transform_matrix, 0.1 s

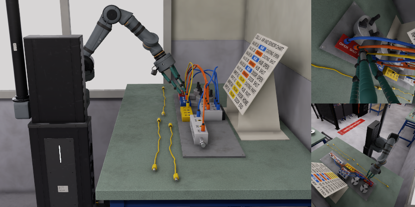R 202 -568 923, -12 -55 -83, -13 -82 56, 28. Base. Camera -1739 -400 1444, 96 -1 -29, -2 -100 -1
matrix: 0.984 -0.132 -0.121 0.202 -0.177 -0.818 -0.547 -0.568 -0.026 0.559 -0.829 0.923; gripper: 0.028
base: 0.000 0.000 0.000

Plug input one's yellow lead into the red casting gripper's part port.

matrix: 0.984 -0.132 -0.121 0.202 -0.177 -0.818 -0.547 -0.558 -0.027 0.559 -0.828 0.928
